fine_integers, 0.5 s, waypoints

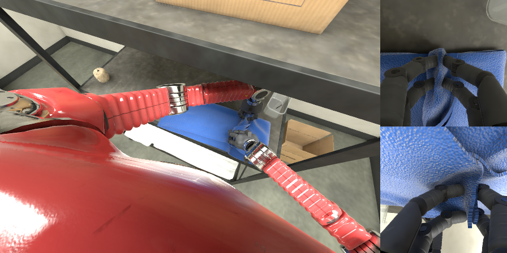R 417 -87 899, 62 24 -75, -42 91 -6, 0, tips 19 19 134, 18 32 147, -18 33 147, -18 25 129. L 545 -105 904, 16 -20 -97, -2 -98 20, 1, tips 18 5 146, 18 -13 145, -18 -16 145, -18 3 146. Head 25 63. Camera 71 25 1515, 41 19 -89, 42 -91 0
41709,-8707,89902,-5410,23635,1282,0,1925,1899,13419,1842,3205,14660,-1842,3272,14726,-1842,2483,12893,54503,-10506,90385,29342,-25,2436,136,1823,463,14596,1842,-1272,14505,-1842,-1595,14501,-1842,328,14563,4284,10998

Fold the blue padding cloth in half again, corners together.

40930,-6188,96068,-5405,23212,1723,0,1837,2461,13081,1842,-279,13259,-1842,-314,13262,-1842,3389,12328,53983,-8075,95860,27724,53,3275,0,1838,-2475,12548,1842,2784,11831,-1842,2437,11887,-1842,-3537,11409,4295,11000
